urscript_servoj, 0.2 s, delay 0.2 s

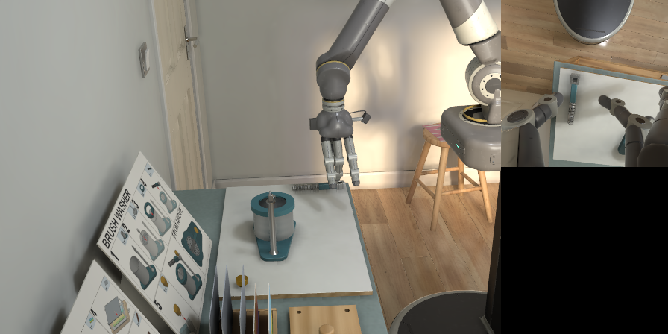R joints 14 20 12 128 -17 39 -100, 471 -17 909, 0 0 -100, -7 100 0, 63, tips 0 -50 176, 30 124 157, 0 36 178, -30 119 162. Torso joints 755. Camera 715 1599 1668, -1 -91 -42, -100 4 -6
servoj([0.2396, 0.3412, 0.2165, 2.2288, -0.2988, 0.6781, -1.7420])
rq_move(150)
set_thumb([0.000, -0.050, 0.176])
set_index([0.030, 0.124, 0.157])
set_middle([0.000, 0.036, 0.178])
set_ring([-0.030, 0.119, 0.162])
set_torso([0.755])

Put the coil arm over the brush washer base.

servoj([0.2737, 0.3620, 0.1795, 2.2947, -0.2720, 0.5685, -1.6853])
rq_move(177)
set_thumb([0.000, -0.042, 0.175])
set_index([0.030, 0.124, 0.158])
set_middle([0.000, 0.029, 0.177])
set_ring([-0.030, 0.124, 0.158])
